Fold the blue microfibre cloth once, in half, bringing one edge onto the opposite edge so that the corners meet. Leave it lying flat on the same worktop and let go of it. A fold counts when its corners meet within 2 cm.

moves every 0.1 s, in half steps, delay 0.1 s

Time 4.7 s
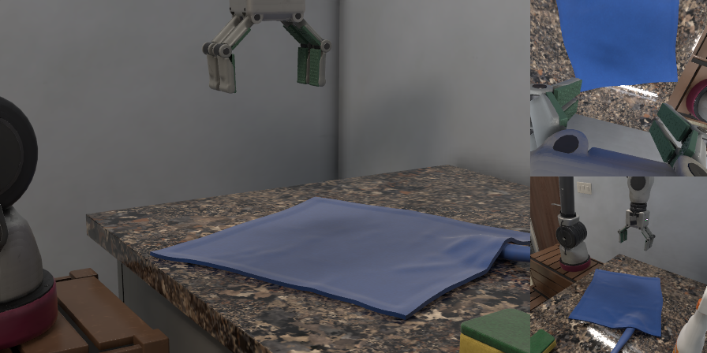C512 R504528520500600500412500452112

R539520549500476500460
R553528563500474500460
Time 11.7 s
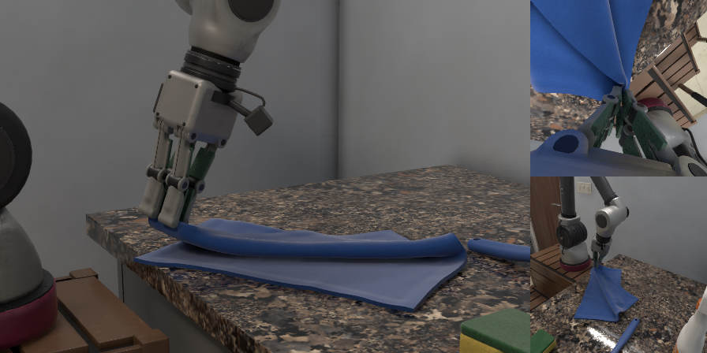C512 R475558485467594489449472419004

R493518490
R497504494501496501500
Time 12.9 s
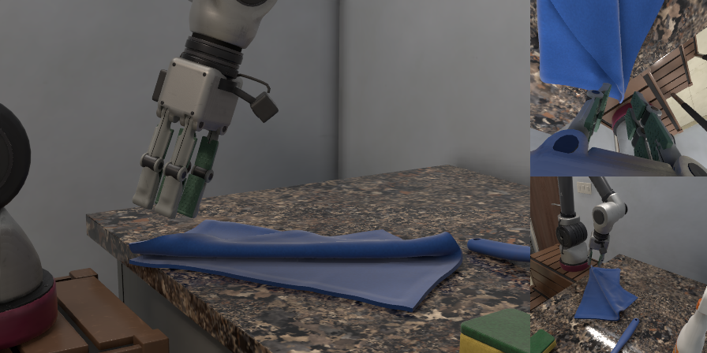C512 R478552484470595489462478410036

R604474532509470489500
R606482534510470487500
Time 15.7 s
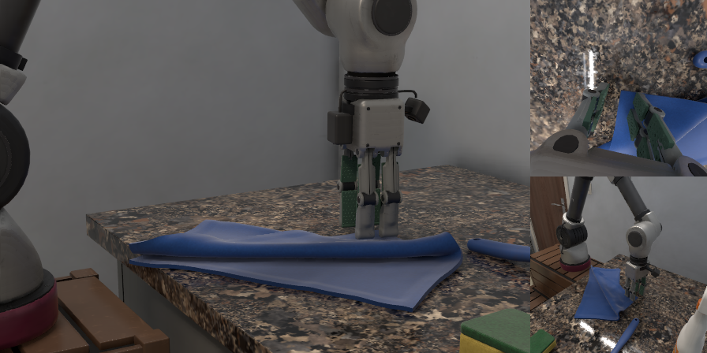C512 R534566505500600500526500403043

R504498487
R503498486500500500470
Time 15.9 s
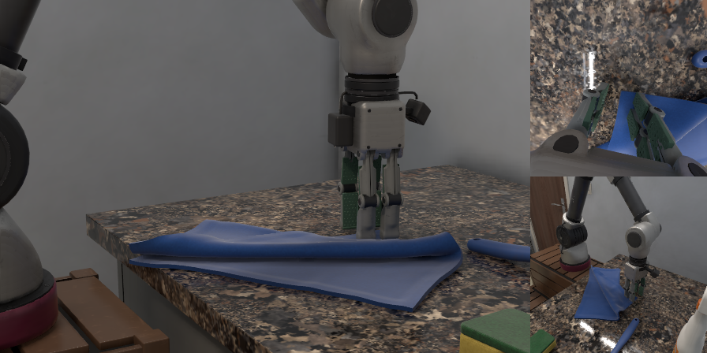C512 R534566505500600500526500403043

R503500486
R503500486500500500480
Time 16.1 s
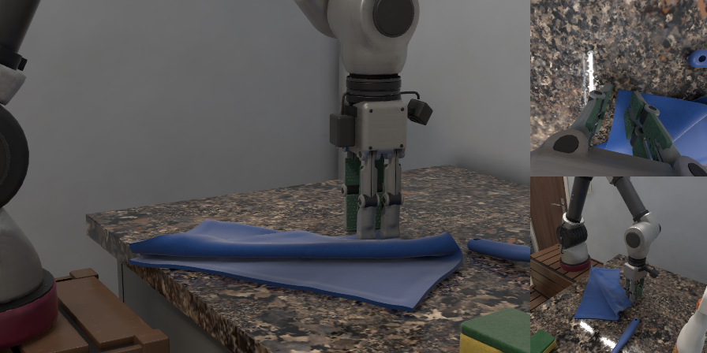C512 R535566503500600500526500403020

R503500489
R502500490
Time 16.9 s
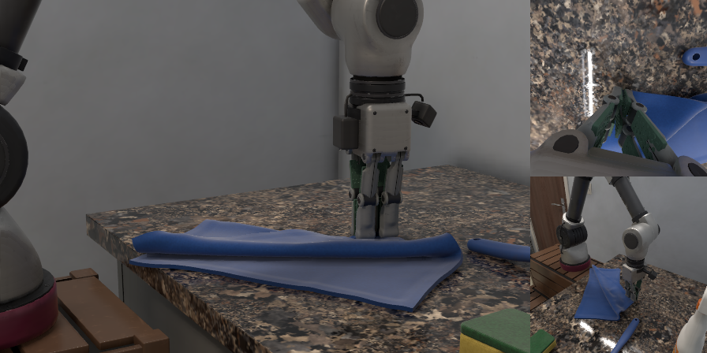C512 R536566501500600500526500403003

R499478490500512500500
R499456482500524500500
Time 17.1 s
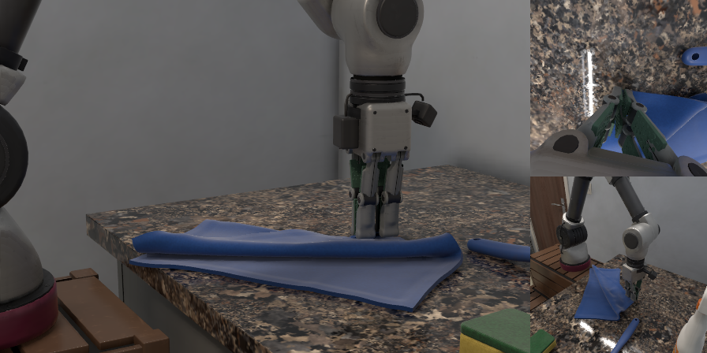C512 R536566501500600500525500403003

R496434467500528500500
R495422452500530500500
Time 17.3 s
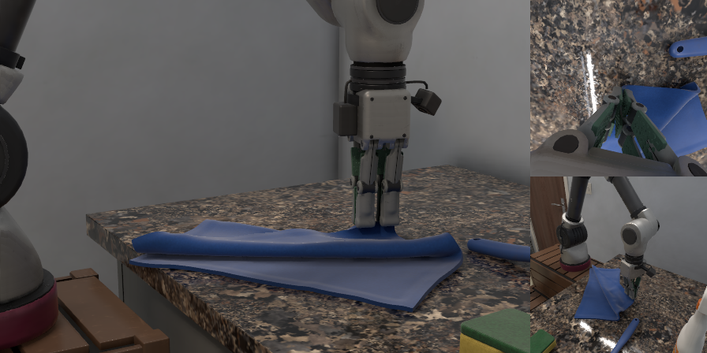C512 R535560499500600500515500401003

R494426436500530500500
R494436425500530500500
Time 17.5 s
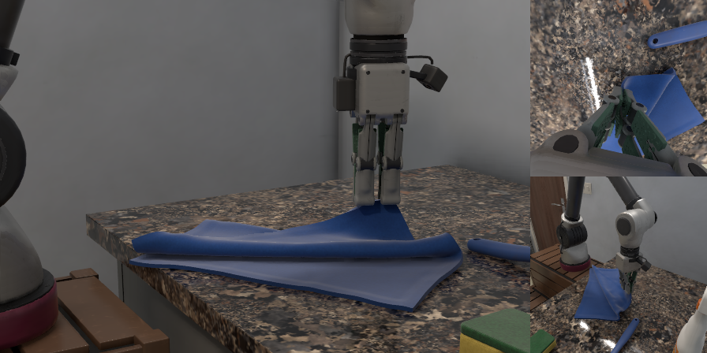C512 R535552494501600500504500400002

R494452414499530501500
R493466407499530501500
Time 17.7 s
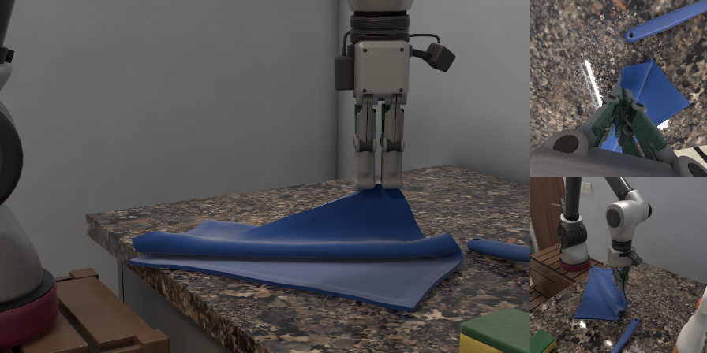C512 R534546486501600500494501400002

R493484401499530501500
R493502401499530501500
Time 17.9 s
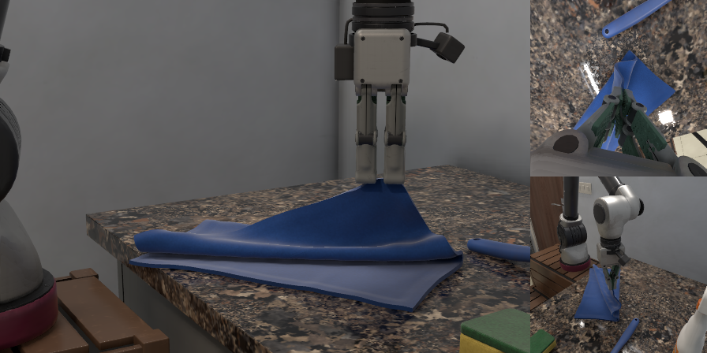C512 R533544476500600501483501401002

R497522405499530501500
R500536411497530500500
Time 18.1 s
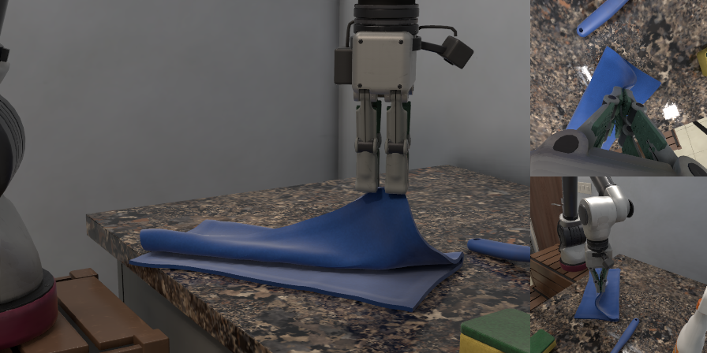C512 R533545466500600501473501404002

R502544425497530500500
R502544442499528499500
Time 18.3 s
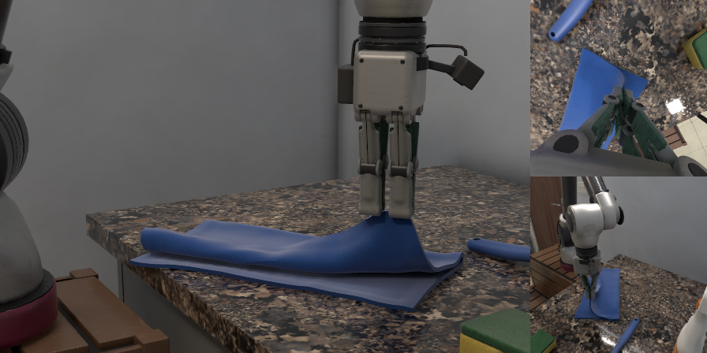C512 R533549458500600500462500407002

R502530467499518499500
hold
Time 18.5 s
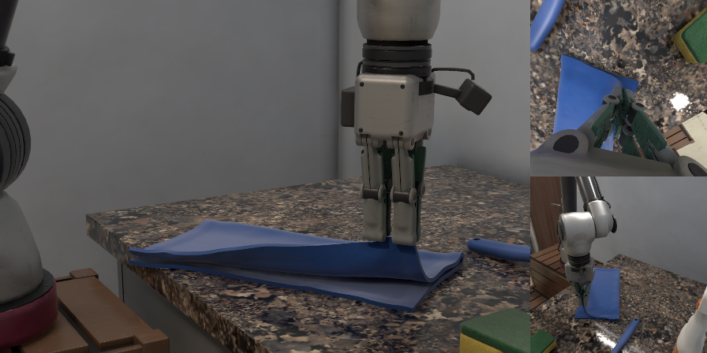C512 R533554453500600501454500411002

hold
hold
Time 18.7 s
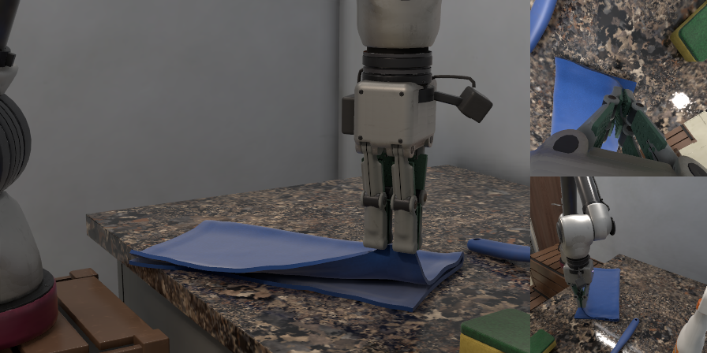C512 R534554452500600500453500412002

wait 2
R502518487
R506538477
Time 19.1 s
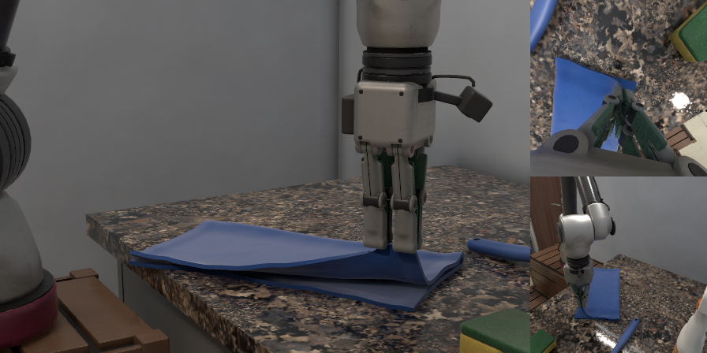C512 R534554452500600500453500412002

R507542476
R504530482500500500518
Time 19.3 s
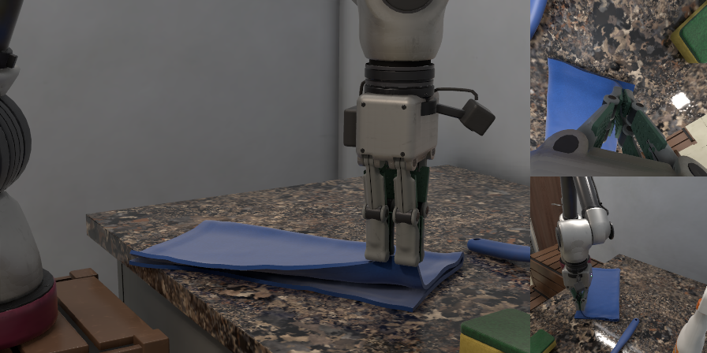C512 R534559450500600500453500412002

R502514490
hold
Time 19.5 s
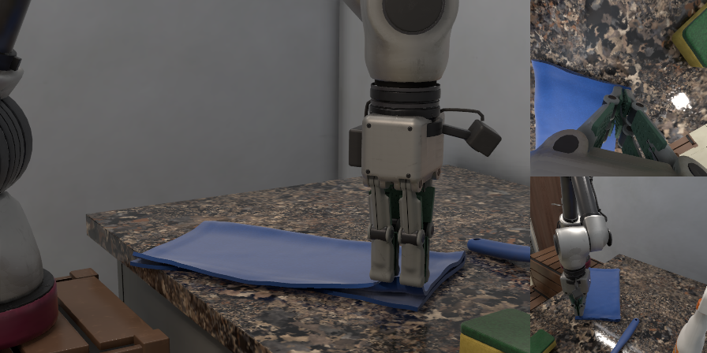C512 R535562448500600500453500412002

hold
hold
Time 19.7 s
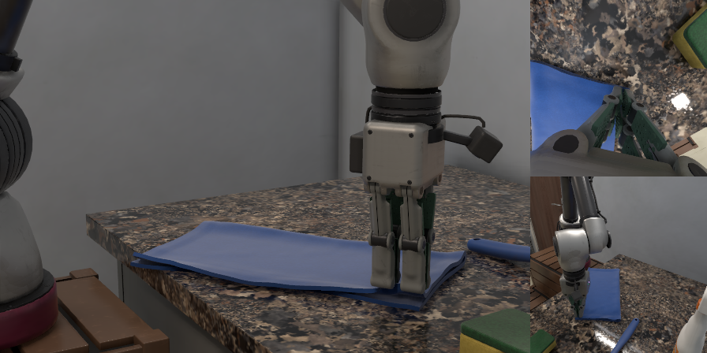C512 R535563448500600500453500412007

hold
R499496496500500500513
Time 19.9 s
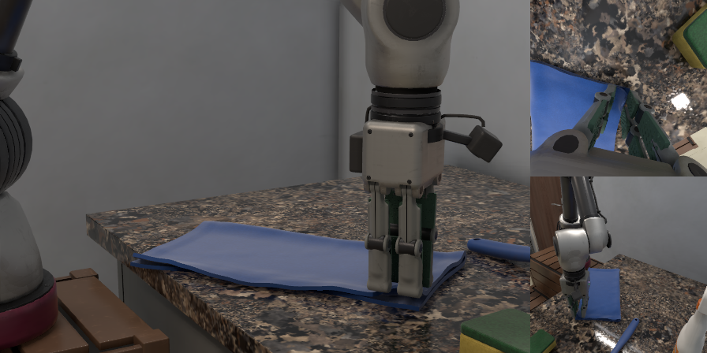C512 R535563448500600500453500412021

R496482490
R492466489500500500503
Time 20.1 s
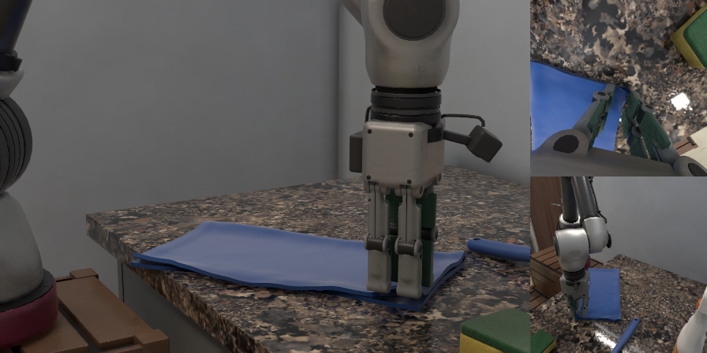C512 R535563448500600500453500412032

R484452501497500500500
R477444522496500501500
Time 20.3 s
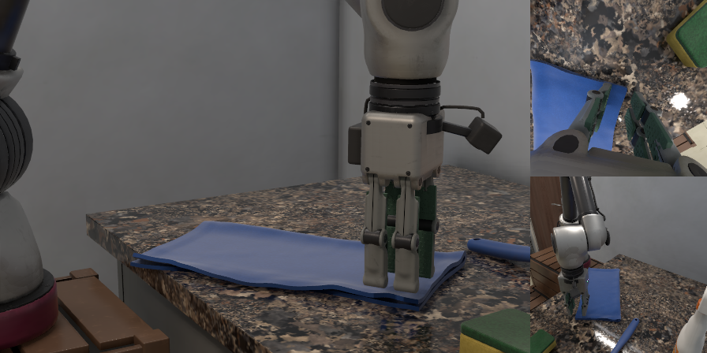C512 R534560447500600500453500412035

R463448550
R452458572496500504504
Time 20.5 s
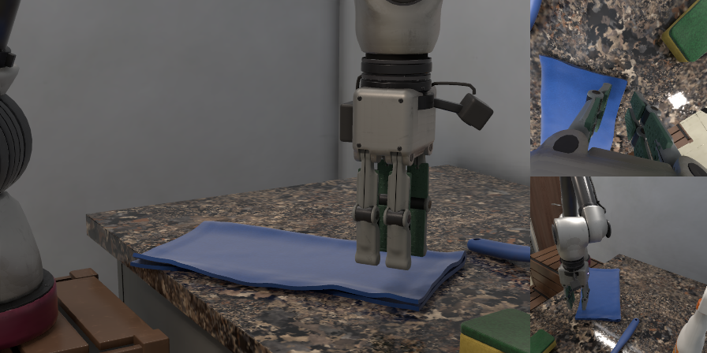C512 R532554449500600498453498412035

R445468584496500504500
R442476587496500504500
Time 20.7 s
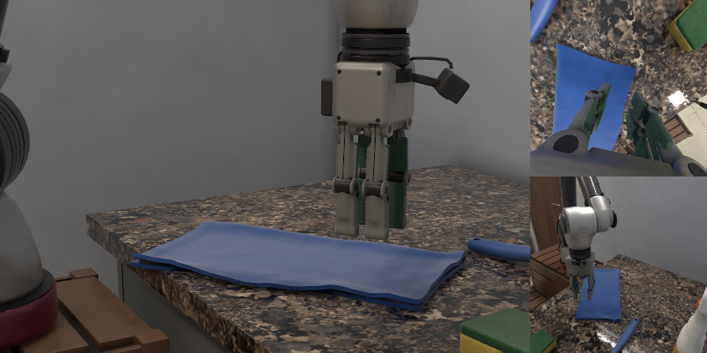C512 R527550457499600497453496412039

R441484588497500503500
R442488590497500503503
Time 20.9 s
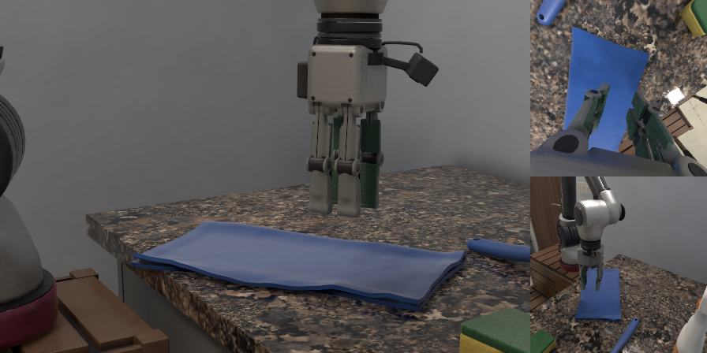C512 R522547466498600494453494412039

R444492591497500503500
R442494590499500504500
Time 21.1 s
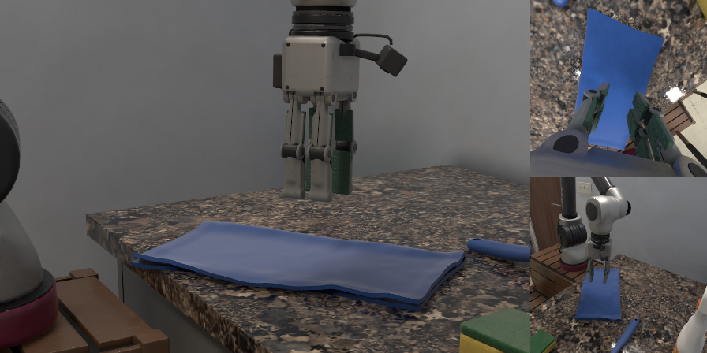C512 R516546475497600492453492412042

R442500590499500504500
R442502590499500504500
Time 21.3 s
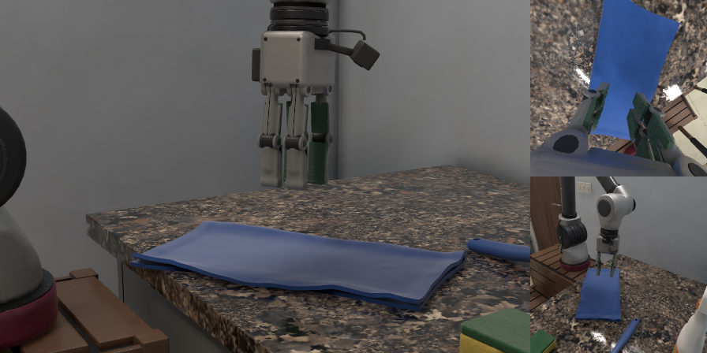C512 R510546485496599491453490412042

R442508590499500504500
R445514584499500504500
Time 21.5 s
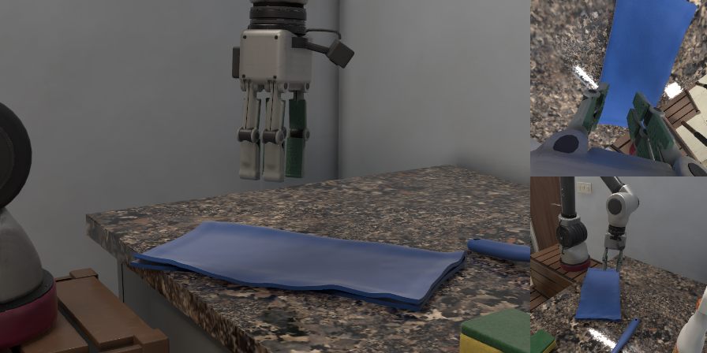C512 R504546495496599489454488412042

R460524562497500506500
R475526535499502504500
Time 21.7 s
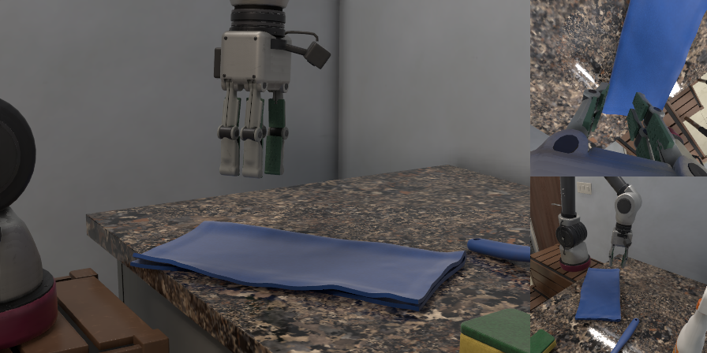C512 R498548504495599487454486412042

R489518514500502503500
hold
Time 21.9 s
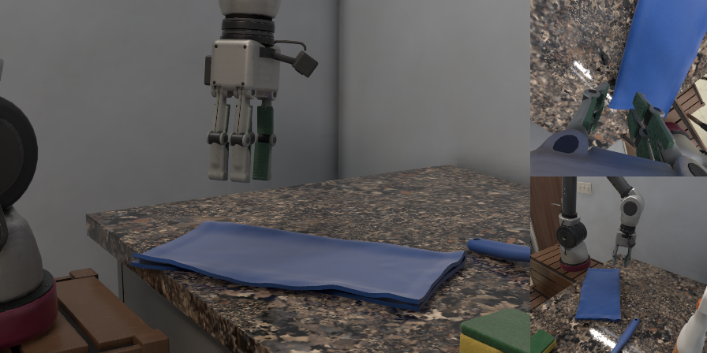C512 R495551508493599486454484413042

hold
hold
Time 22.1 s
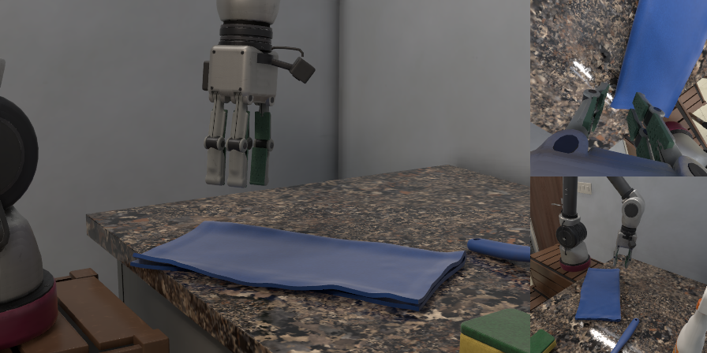C512 R495552509493599485454484413042

hold
hold
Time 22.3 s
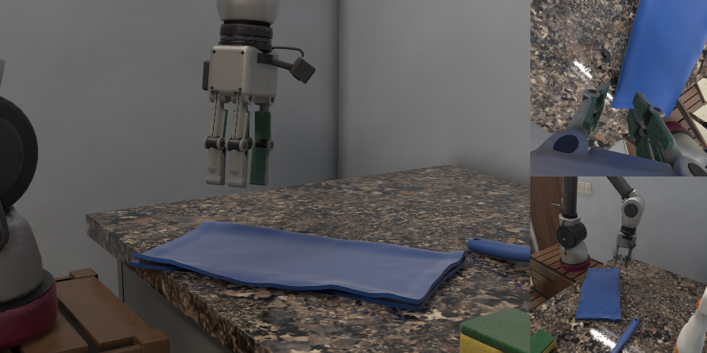C512 R495552509493599486454484413042

R501496499
hold
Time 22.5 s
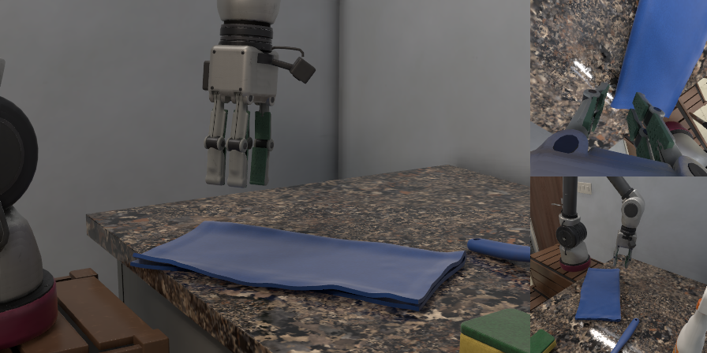C512 R495552509493599486454484413042

hold
hold
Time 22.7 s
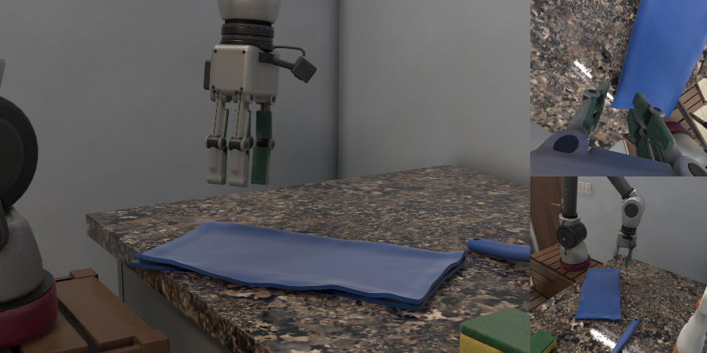C512 R495551509493599486453484413042

R507518487
R514542480
R512554483
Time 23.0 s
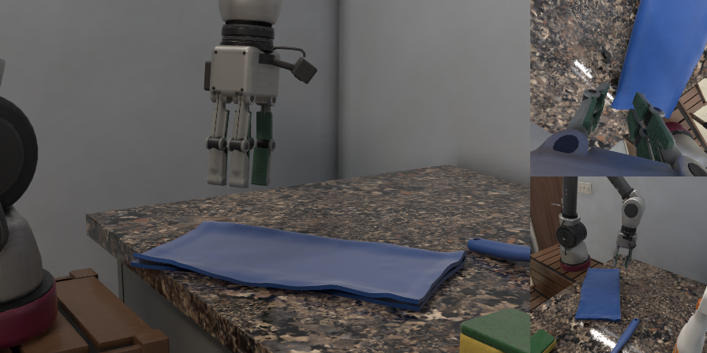C512 R496553509493599486453484413042

R506552492
R503538494
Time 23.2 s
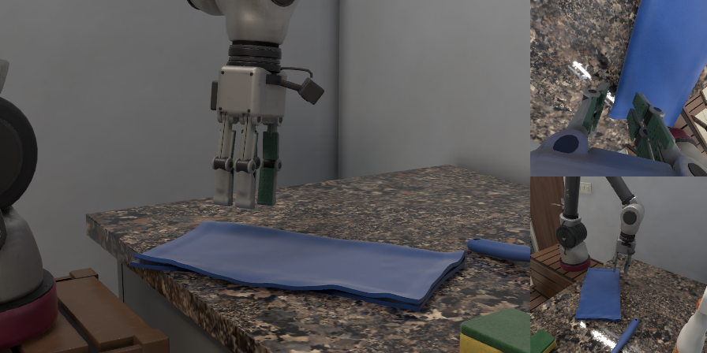C512 R497559507492599486453484413042

R500522494500498500489
R497506494
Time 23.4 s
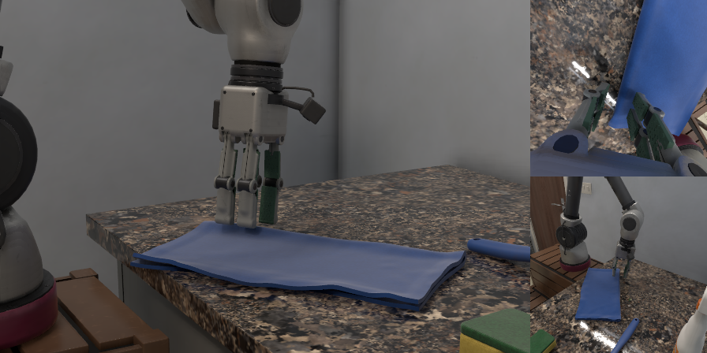C512 R498564507492599486453484413042

R497500494501500499479
R496498493
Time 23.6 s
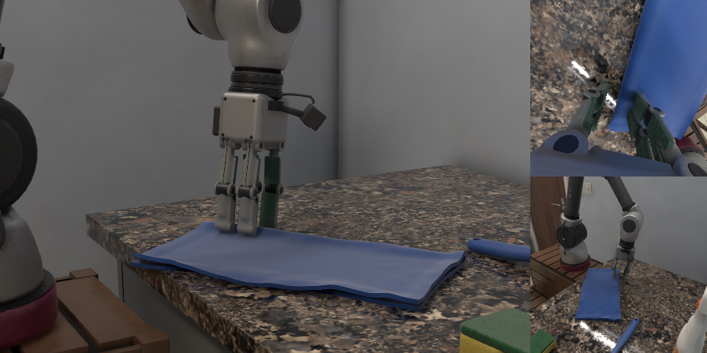C512 R498565506492599486454484413042

R496498490500500500470
R494498489
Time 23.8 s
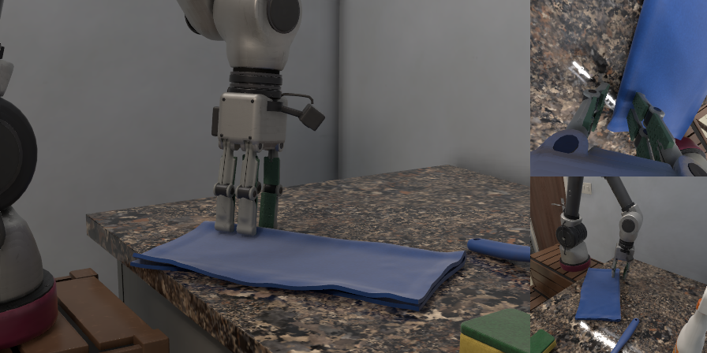C512 R497565506493599486454484413042

R494498489500500500460
R494496489500500500472
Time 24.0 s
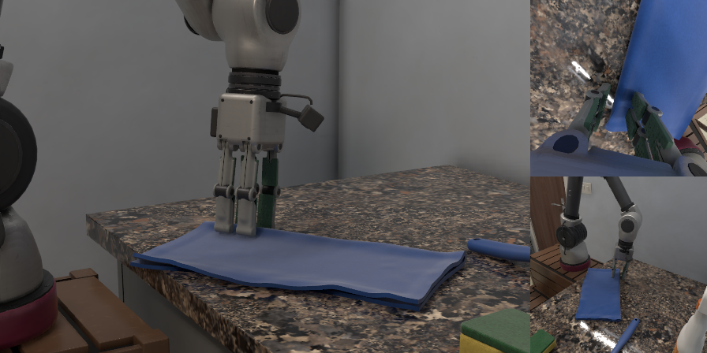C512 R497565505492599486454484413028

R496496490
R496498493
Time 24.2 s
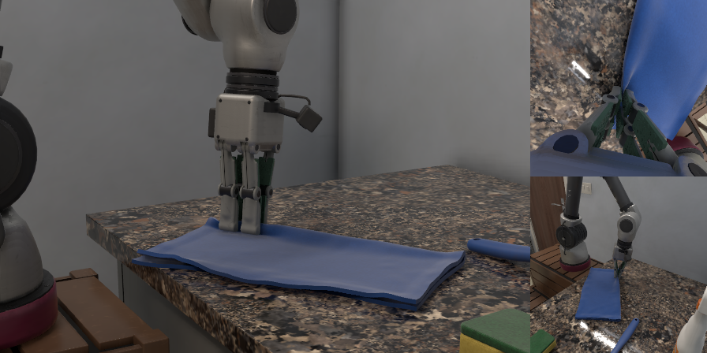C512 R496565504492599486454484413005

hold
hold
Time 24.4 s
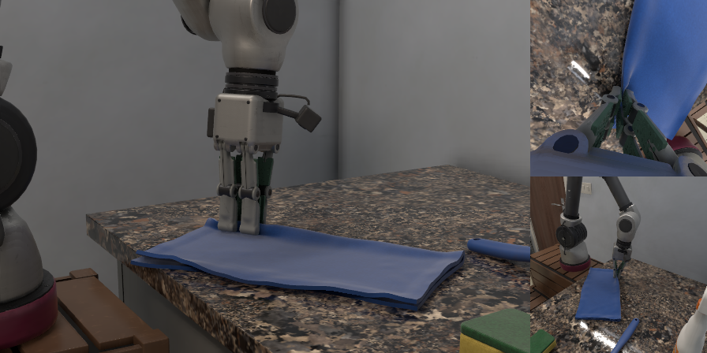C512 R496565503492599486454484413005

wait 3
R503494503500502500500
R504490510500506500500
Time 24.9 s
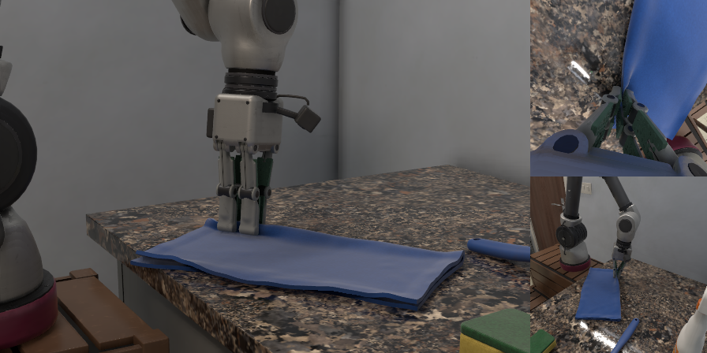C512 R496565503492599486454484413005

R510490519500510500500
R511494523500512500500
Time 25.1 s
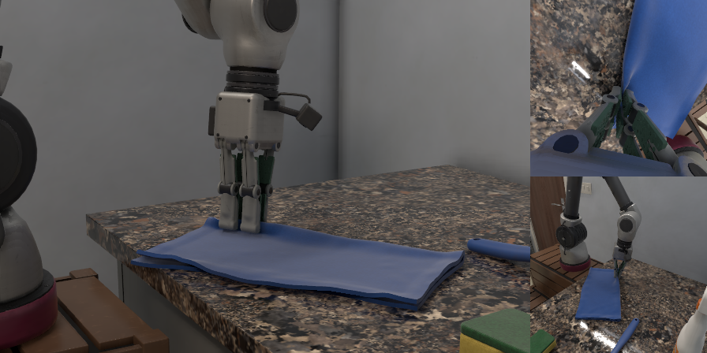C512 R497564505492599486452484414005

R508496514500508500500
hold
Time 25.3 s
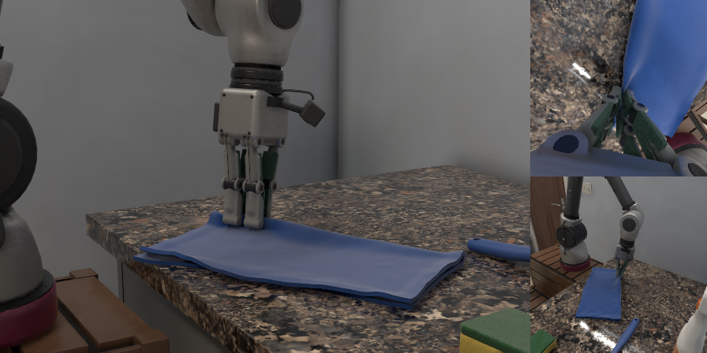C512 R498564507492599486449484416005

hold
R497498497500502500500
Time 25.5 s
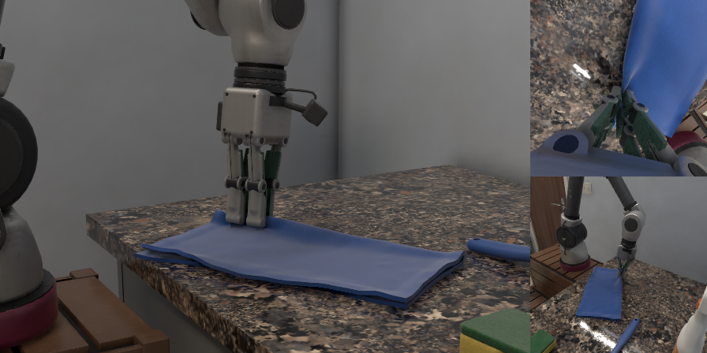C512 R498564508492599486448484416005

hold
hold
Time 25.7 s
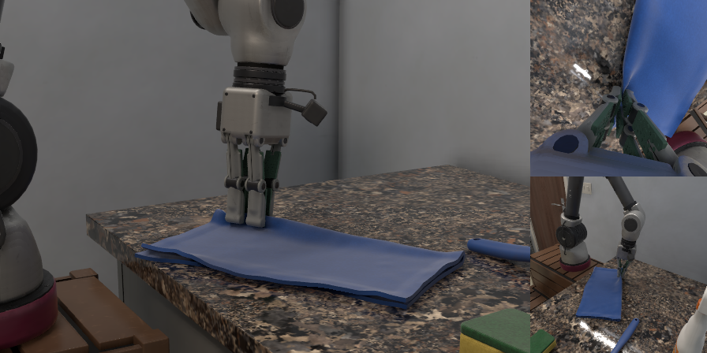C512 R498564508492599487448484416005

hold
R504498504500504500500
R508498514500508500500
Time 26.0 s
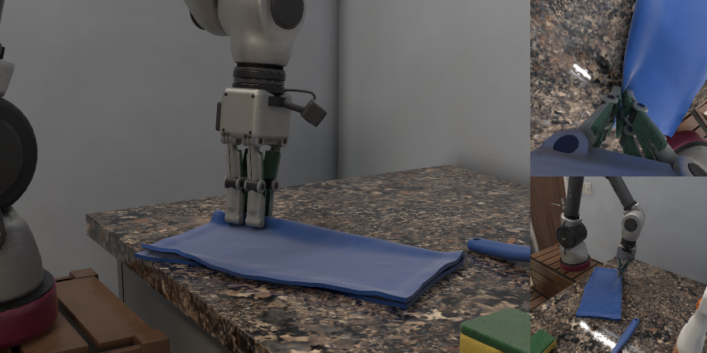C512 R498564508492599486447484417005

R511498520500512500500
R512498521500514500500
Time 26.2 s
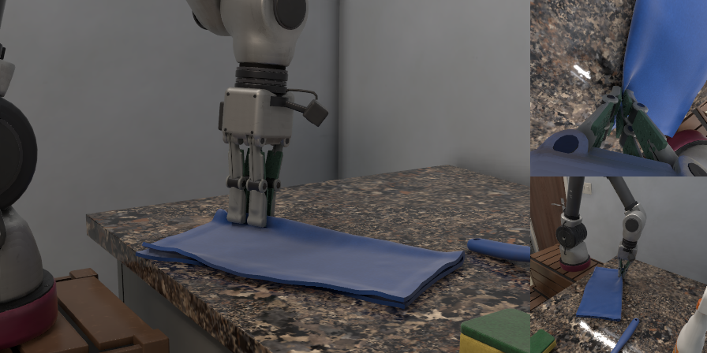C512 R499564510491599487445484418005

R512500519500512500500
R511500514501508499522
